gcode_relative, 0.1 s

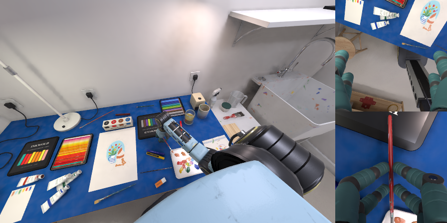R 434 -226 38, 4 0 -100, -2 -100 0, 3, tips 19 -10 131, 19 9 131, -19 10 131, -19 -10 131. L 466 328 524, 0 0 -100, 0 -100 0, 112, tips 19 66 131, 19 -66 131, -19 -66 131, -19 66 131. Base. Head -34 49. Camera 118 -43 730, 54 -37 -75, -56 -83 0

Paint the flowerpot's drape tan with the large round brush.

T1 G91 G1 X0.0 Y0.0 Z0.0 A0.0 B0.0 C0.0 S0.2
